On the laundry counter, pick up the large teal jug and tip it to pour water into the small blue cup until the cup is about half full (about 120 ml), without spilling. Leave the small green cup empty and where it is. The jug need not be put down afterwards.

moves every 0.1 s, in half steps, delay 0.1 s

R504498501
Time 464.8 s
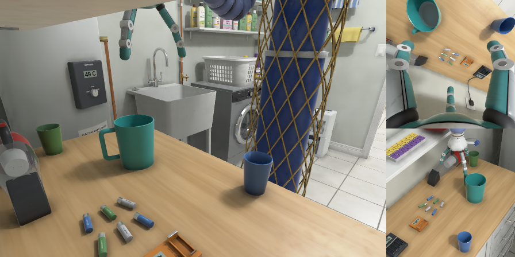C521 R473502377500600500570500428142t500418647i571541647m429541647e497430439

Re502506498
Re503522495
hold
Re507534495
Re509528493
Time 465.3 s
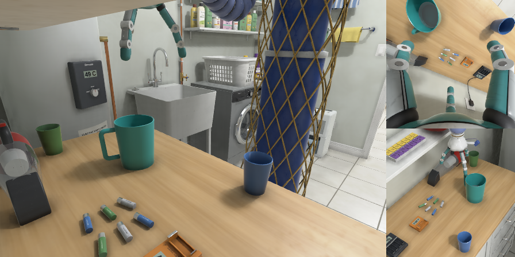C521 R473502377500600500570500428142t500418647i571541647m429541647e497432439

Re513528490
hold
Re514512488
hold
Re516502487
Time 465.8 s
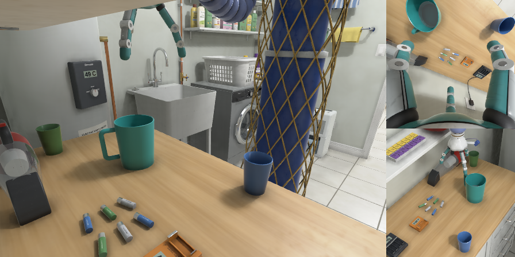C521 R473502377501600500570499428142t500418647i571541647m429541647e500439437

hold
Re515496490
hold
R502498502e518492489
Re515492492
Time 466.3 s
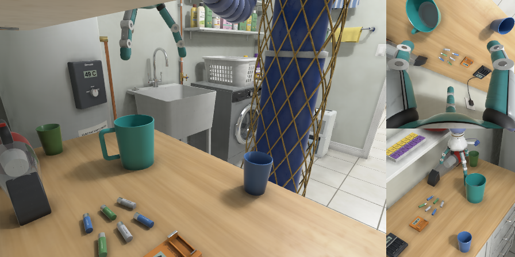C521 R473502377500600500570500428142t500418647i571541647m429541647e502440436

Re517488491
Re517484491
R502502502498496502500e525492492
R501508504497492505500
R498518512495486507500
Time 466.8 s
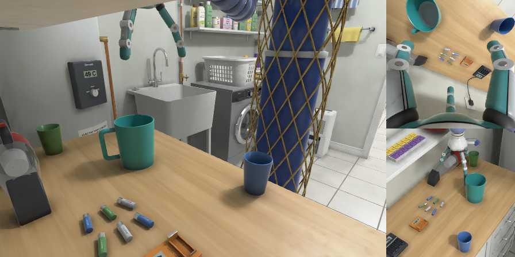C521 R473502378500600499570499429142t500418647i571541647m429541647e505439435

R493524519493480509500e540544510
R492532526492474511500e541560518
R490538528490468516500e541572530
R489544534489464520500e533596543
R488546536489460522500e519604556
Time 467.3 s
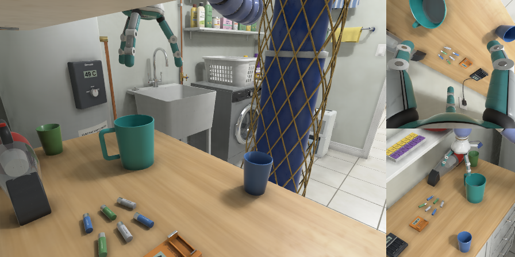C521 R471508381495600493580500440142t500418647i571541647m429541647e511449437

R488544536489460522500e510598565
R490542536489460522500e505586570
R491538534491462522500e504574574
R491538534491462522500e492570576
R491530532494464523500e482568578
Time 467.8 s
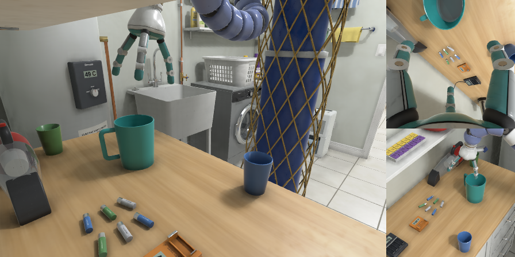C521 R468516387484597484592509462142t500418647i571541647m429541647e514467450

R491532532494464523500
R493532533496464523500
R495532533496462523500e445574586
R496538539496462525500e439578589
R498538539496460525500
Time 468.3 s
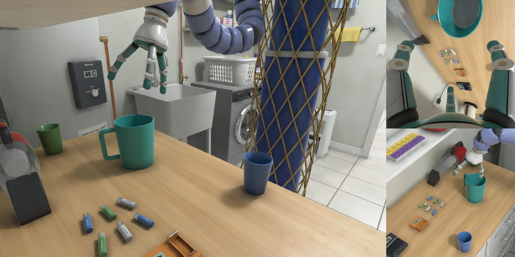C521 R466522393474593475596523485142t500418647i571541647m429541647e508480465

R498540541498460525500
R499540543500460526500
R501536542500460526500
R501536544500462528500
R501534544500462528500
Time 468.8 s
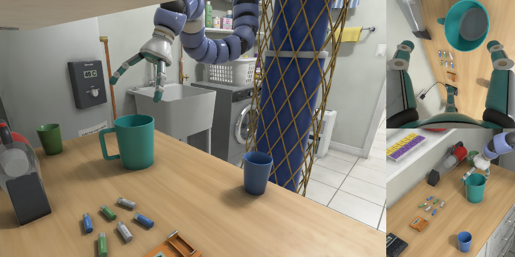C521 R465530400465587466591540510142t500418647i571541647m429541647e499493482

R501534544503462530500
R505536546505462530500
R505532544505464530500
R508534547505464530500e497570567
R508534547507466529500e502574564
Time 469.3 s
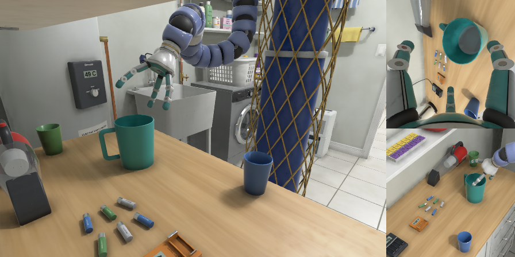C521 R465536409457580458576557532142t500418647i571541647m429541647e495500499

R511532545506466527500e507578558
R511530543508470525500e507556560
R512524535507476521500
R509518529507480517500
R505514521504486512500
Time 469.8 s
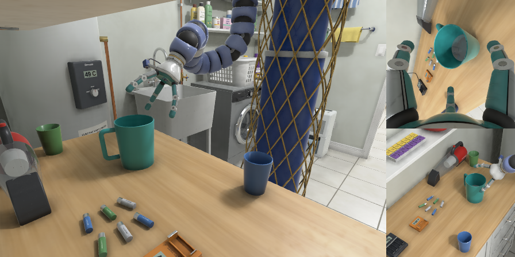C521 R467542417453574453557567548142t500418647i571541647m429541647e496512511

R506508513
hold
R504500501
hold
hold
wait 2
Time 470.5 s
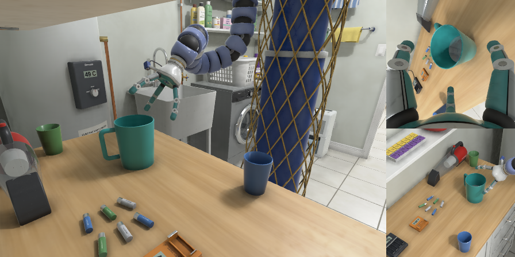C521 R467544419452573451552568552142t500418647i571541647m429541647e496513515

R506496501
hold
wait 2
R502500498
R490514487e504516487
R478532475500502502500e514536473
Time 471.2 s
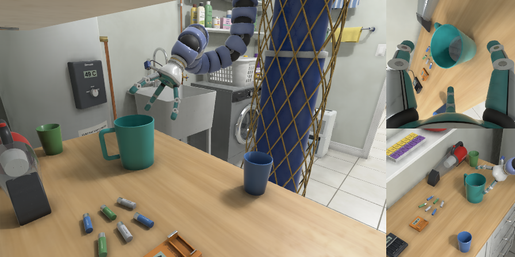C521 R467544419452573451552568552142t500418647i571541647m429541647e496513515

R463554461e516544463
R456570452e516542459
R452574451e514538461
R456570452500500502500
R461562462
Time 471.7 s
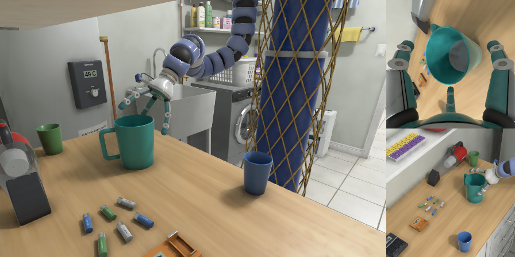C521 R459555411452574452552568552142t500418647i571541647m429541647e498520509

R469552469
R476538477
R483528482
R492516489
hold
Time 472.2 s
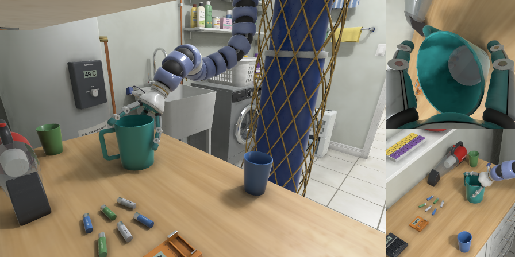C521 R453563405452573452552568552142t500418647i571541647m429541647e500524503

hold
hold
Rt500505500i495497500m505497500
Rt500512500i490494500m510494500
Ri490494500m510494500
Rt500509499i491495499m509495499
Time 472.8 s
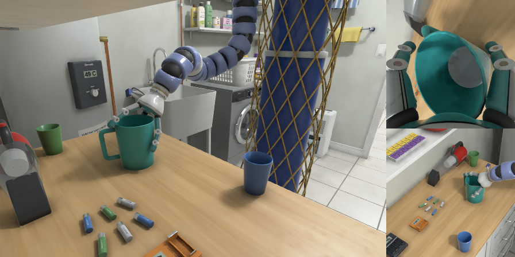C521 R453564405451573452552568552131t500426647i563537647m437537647e500524503

Rt500506500i491495500m509495500
Rt500499501i494497501m506497501
Rt500509504i481489503m519490503
Rt500521503i468482501m532482501
Rt500525502i465480499m535481499
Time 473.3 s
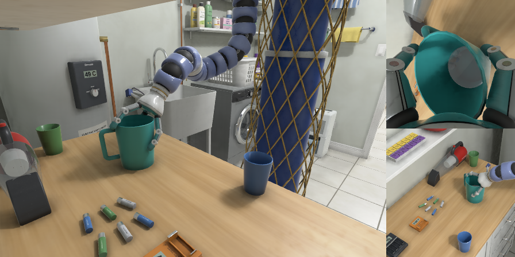C521 R453564405451573452552568552123t500429647i560534647m440534647e500525503

Ri465481499
hold
hold
Rm535483499
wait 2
R502492502
R502484500
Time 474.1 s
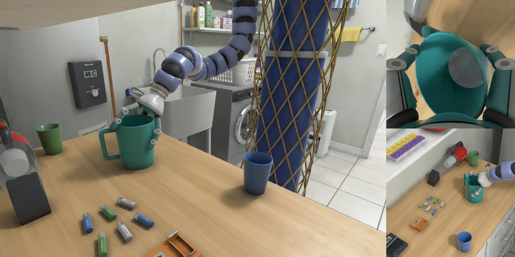C521 R453564405451573452552568552120t500431648i559533647m441532647e500524503

R502472500
R504462499i464479499
R504456501
R504456501t500519501m536483498
R504466501
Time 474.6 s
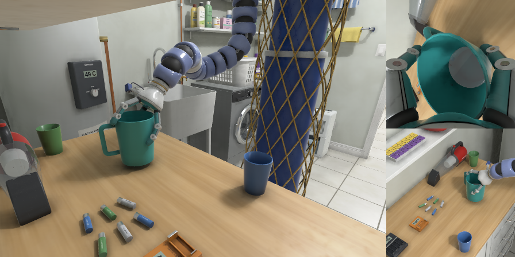C521 R453559405451573452552568552118t500434648i560533647m442532647e499522503

hold
Ri462480498m536484498
R504492499
hold
R504494499
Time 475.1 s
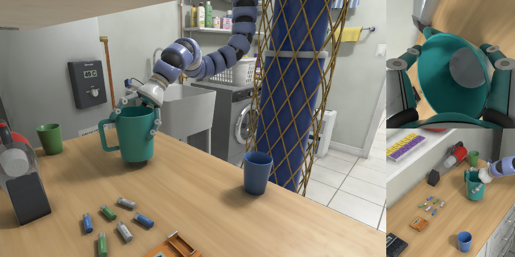C521 R453556405451573452552568552118t500434648i560533647m442533647e499520502

hold
Ri462481498m537485498
R514494496502498502500
R531494489505496505500
R554492481509494509500t500518501i462482499
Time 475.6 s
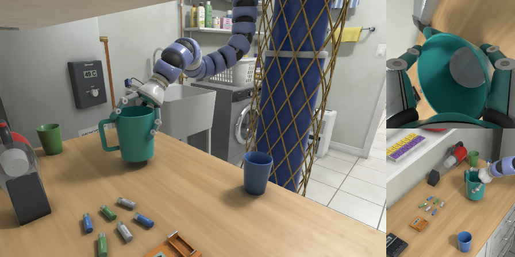C521 R453556405451573452551568552118t500435648i560533647m442533647e499520502

R575492472512492514500
R594490465517490518500
R611490458522488521500
R624488454524486525500
R632488451525484528500i462482499m538486498
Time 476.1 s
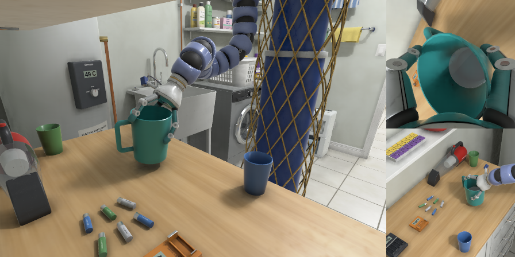C521 R469555399447572456541568562118t500435648i560534647m442533647e507520496

R634488450525484530500
R632486449523484531500e614504427
R630484449523484533500e622512428
R626484452523484533500e629520431
R622486452524484535500t501517501i461483499
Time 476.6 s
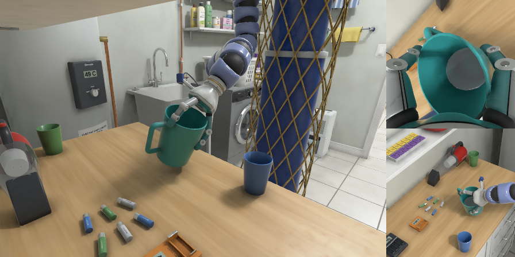C521 R493554389437567461520563575118t500435648i560534647m442534647e526520482

R618484453522482535500
R614486455522482537500
R605488459522482537500
R595490463520482537500
R574496470518484534500t501516501m539486498
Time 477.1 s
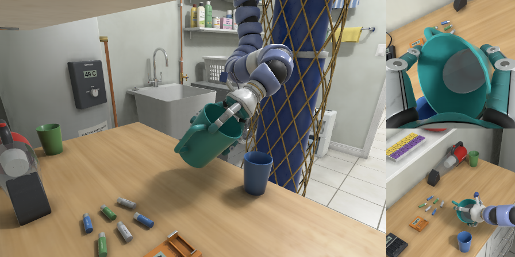C521 R513552380427557462497553585118t500435649i560535647m442534647e550522472

R559496476513486530500
R536500484510490523500
R525498490509492517500
R512498496506496511500
Rt501515501m540487498
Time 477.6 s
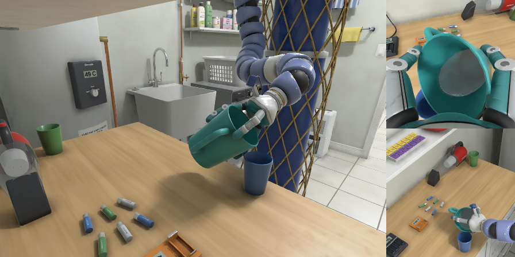C521 R522552376422548460482544588118t500435649i559535647m442534647e565524469

Rt500522500i461477496m538478496
Rt500524499
hold
hold
hold
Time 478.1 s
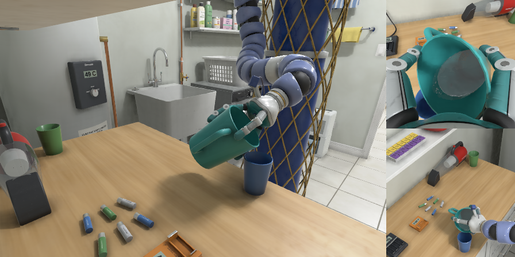C521 R523552376421547460481543588117t500436648i558533647m440531647e566524469

R502496502
hold
R500496502
Rm541481496
hold
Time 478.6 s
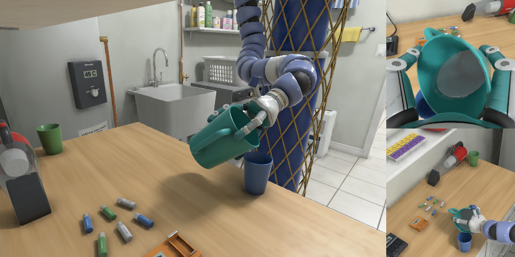C521 R523552375421547460481543588116t500436648i558533647m440531647e566524469

hold
hold
hold
Ri463479496m541482496
hold
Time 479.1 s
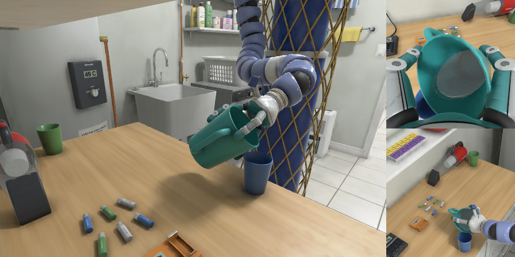C521 R523552376421547460481543588116t500436648i558533647m440531647e566524469

Rt500524499i462478495m541480495
hold
hold
hold
hold
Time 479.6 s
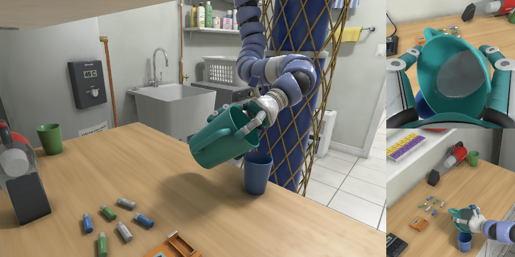C521 R523552376421547460481543588116t500436647i557533647m439531647e566524469

hold
hold
hold
hold
hold
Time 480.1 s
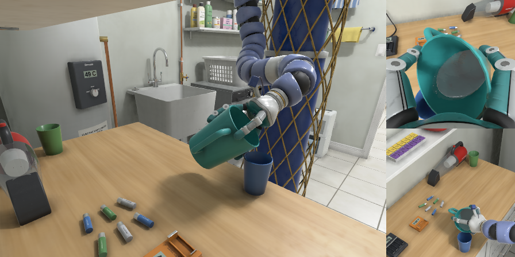C521 R523552376421547460481543588116t500436647i557533647m439531647e566524469

R501500504504500510500
R499502504507500517500
R501502504510500523500
R504498501512500524500
R506494501512500526500
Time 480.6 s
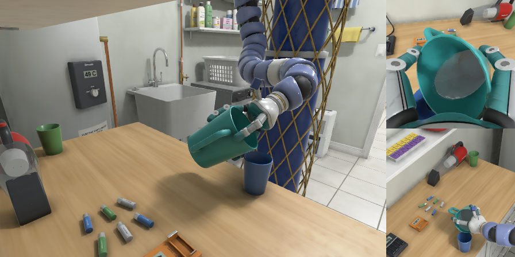C521 R522552376418542461478539589116t500436647i557533647m439531647e568525469

R508492501512500526500
R508492501512500526500
R509492503510500525500
R510492500509500521500
hold
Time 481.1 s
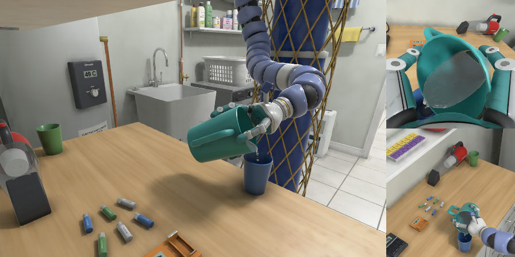C521 R523551375412531464472529592116t500436647i557533647m439530647e578526467

hold
R503496504503500506500
R501496504
R501496504503500506500
R502496502
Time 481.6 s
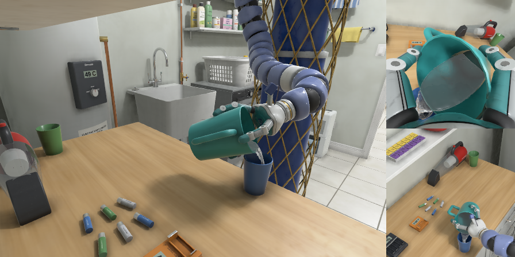C521 R524551375411528464471526592116t500436647i557533647m439530647e583527467

hold
R502496502501500504500
R502496502501500504500
R502496502501500506500
hold
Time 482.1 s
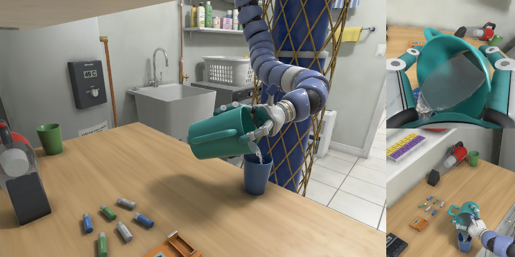C521 R524551375410526464470524592116t500436647i557533647m439530647e584527467

R504496501503500504500
R504496501503500504500
R504494501503500504500
R504496501503500506500
hold
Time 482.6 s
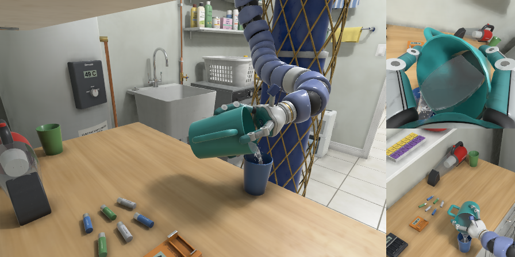C521 R524551375410524465470523593116t500436647i557533647m439530647e586527466

R502496502
R502496502501500504500
R500496502
R496498503497500492500
R493500505493500481500
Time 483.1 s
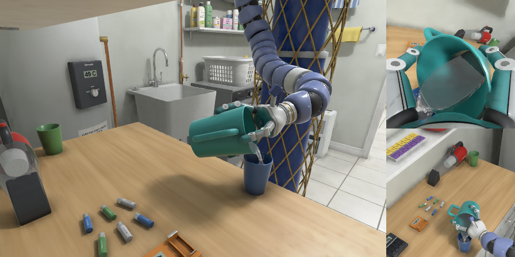C521 R524550375409523465469522593116t500436647i557533647m439530647e587527466

R489502506487500468500
R487504506484500460500
R487506508481500456500
R491504507481498454500
R491500507484500460500
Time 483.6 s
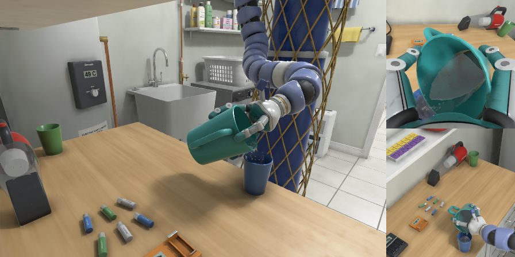C521 R522552375416539462476537590116t500436647i557533647m439530647e574525468

R491496507487500468500
R496494503493500479500
R500494502
hold
hold
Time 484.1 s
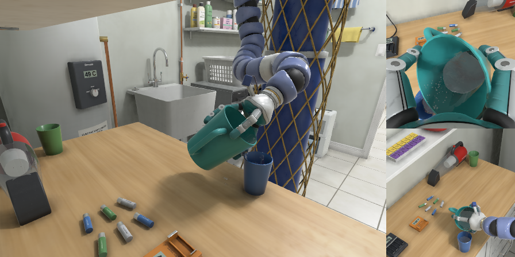C521 R521552376424550459484547587116t500436647i557533647m439530647e561523470

hold
hold
hold
hold
hold
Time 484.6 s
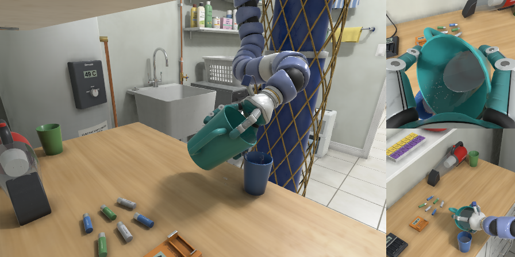C521 R521552376424551459484547587116t500436647i557533647m439530647e561523470

hold
hold
R495496507497502494500
R486494512494506487500
R467496519491510479500
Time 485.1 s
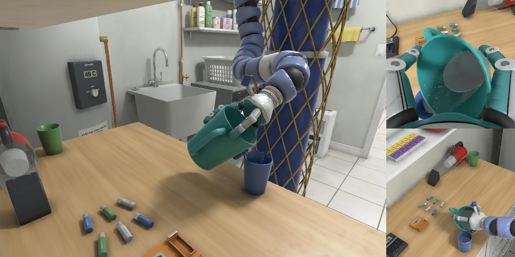C521 R520552377425551459485548587116t500436647i557533647m439530647e560523470

R448498527488514474500
R422502535485518470500e408484523
R407502541482520466500
R396502545481520467500
R387504550481520467500
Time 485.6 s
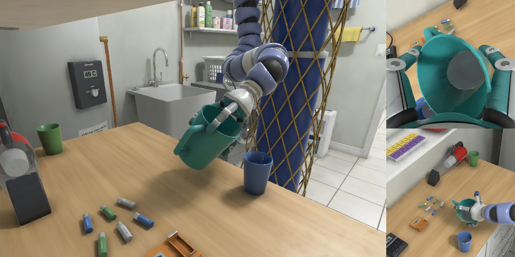C521 R509553382431561461503557582116t500436647i557533647m439530647e547521473

R381504551481518467500
R375504554479518467500
R369506555479518469500
R367504556477518471500
R367502556478518473500
